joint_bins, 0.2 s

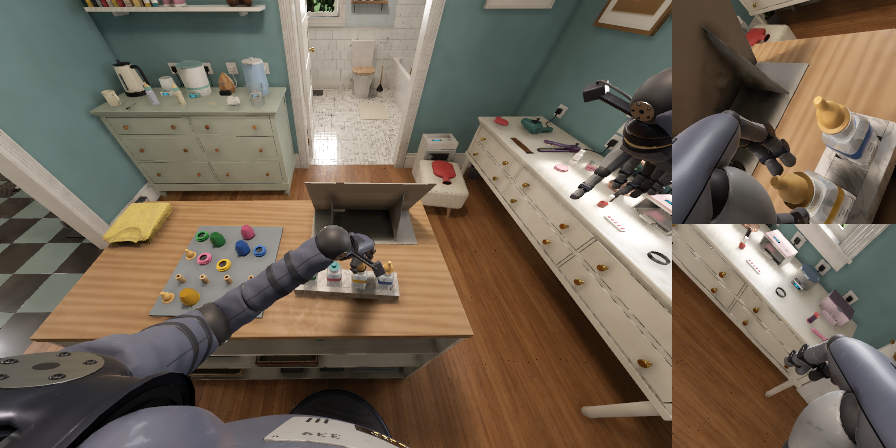R joints 103 56 -92 83 59 -100 85, 604 -453 405, 0 0 -100, 43 -90 0, 96, tips 15 -12 123, 21 106 124, 4 106 125, -13 107 122, -28 104 102. L joints 27 16 -45 110 18 -82 25, 491 17 140, -1 -1 -100, -90 44 0, 37, tips 15 -21 124, 24 -73 125, 7 -72 125, -10 -41 64, -22 -39 56. Torso joints 846. Base. Camera 128 16 706, 66 14 -74, 20 -98 0

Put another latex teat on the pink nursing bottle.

128 128 128 128 128 128 128 255 128 128 128 128 128 128 128 128 128 128 128 128 128 128 128 130 127 129 131 129 124 129 96 128 127 128 128 128 128 128 128 128 128 128 128 128 129 129 128 128 128 128
